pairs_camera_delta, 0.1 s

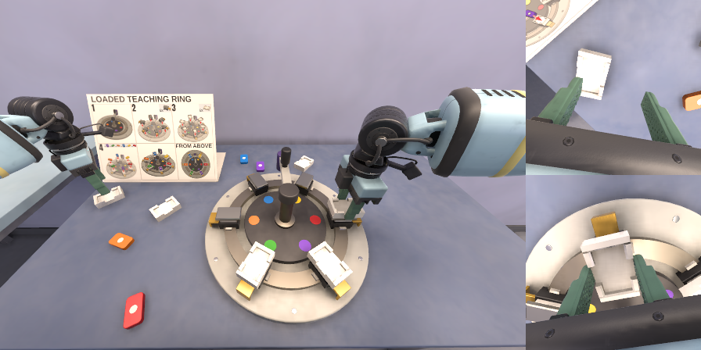R 210 79 445, 0 75 66, 1 66 -75, 47. L -477 24 518, 1 76 66, 67 48 -56, 72. Base. Head 0 41. Camera 448, 0 -75 -66

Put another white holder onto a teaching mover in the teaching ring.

R: position x=+1 y=+0 z=+0 grip=-9 | L: position x=-25 y=-3 z=+15 rotation rx=+0.6 ry=+0.6 rz=+1.1 | head pan=+0.1 tilt=+0.0
